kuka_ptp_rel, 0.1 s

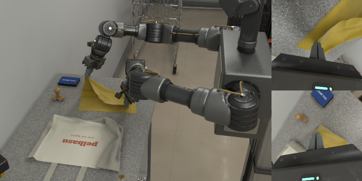R joints 81 21 -62 51 -77 -35 -40, 764 -269 1065, 46 -4 -89, -49 -84 -21, 2. L joints 85 -20 -106 60 -55 -10 -149, 548 -203 958, 27 -31 -91, 60 -69 41, 1. Torso joints 830. Camera 239 1149 1969, 16 -81 -56, -98 -18 -1

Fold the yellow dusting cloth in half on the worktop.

R: PTP_REL {A1 -0.09, A2 0.40, A3 -0.12, A4 0.43, A5 0.83, A6 0.20, A7 -1.18}
R: GRIP(5.7)
L: PTP_REL {A1 1.36, A2 0.61, A3 0.72, A4 2.89, A5 1.01, A6 -1.44, A7 -0.06}
L: GRIP(0.0)
